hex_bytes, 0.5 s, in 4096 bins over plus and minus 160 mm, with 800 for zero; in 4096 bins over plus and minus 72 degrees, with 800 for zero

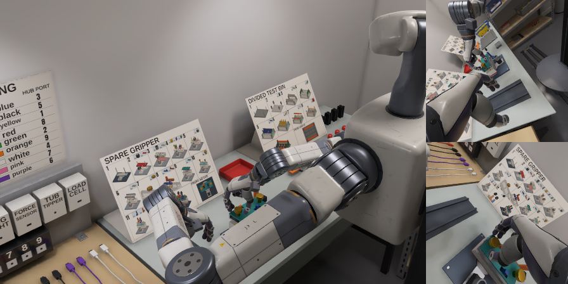R 83 933 1197, 1 100 1, -89 1 45, 35, tips 14 22 124, 24 72 126, 6 72 125, -10 41 65, -21 40 58. L -44 890 985, 0 100 0, -66 0 -75, 67, tips 15 -6 124, 24 -88 126, 7 -88 126, -10 -40 66, -22 -39 59. Base. Camera 1059, 0 50 87, 100 0 0

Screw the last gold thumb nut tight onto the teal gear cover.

8087F18028077F72A9A2D8008008008008008008008008008007F38088057F28158008008008008008004C7800800800800800800800800800800800800800800800800800800
